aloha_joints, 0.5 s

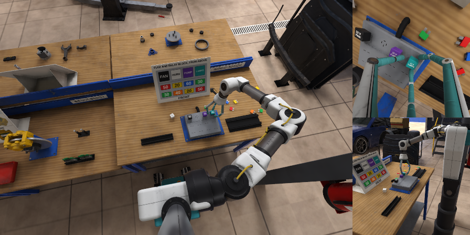R joints 83 65 -107 82 -79 69 -75, 492 -361 74, -9 17 -98, -3 -99 -17, 46, tips 0 -29 199, 26 15 200, -26 15 200. Torso joints 494. Base. Camera 35 -22 1136, 40 -7 -91, -18 -98 -1
[1.453, 1.127, -1.865, 1.430, -1.370, 1.211, -1.314, 0.27, 0.000, -0.029, 0.199, 0.026, 0.015, 0.200, -0.026, 0.015, 0.200, 0.494, 0.000, 0.000, 0.000]

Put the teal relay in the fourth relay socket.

[1.487, 1.146, -1.850, 1.456, -1.372, 1.256, -1.300, 0.27, 0.000, -0.030, 0.200, 0.026, 0.015, 0.200, -0.025, 0.015, 0.199, 0.494, 0.000, 0.000, 0.000]
